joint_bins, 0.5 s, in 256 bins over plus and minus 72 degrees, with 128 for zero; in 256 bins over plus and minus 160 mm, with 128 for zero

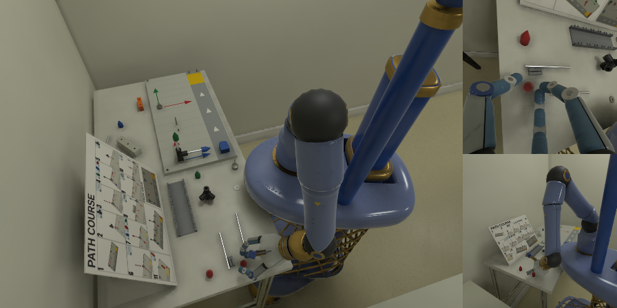R joints -75 41 17 131 -76 55 -99, 219 298 38, 66 -13 -74, -18 -98 1, 22, tips 0 -41 147, 7 4 146, -7 4 146. Torso joints 563. Base. Camera 238 611 868, 4 -64 -77, -100 -5 -1

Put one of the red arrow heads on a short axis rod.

127 132 127 128 125 127 132 36 128 128 128 128 128 128 128 128 128 128 128 128 128
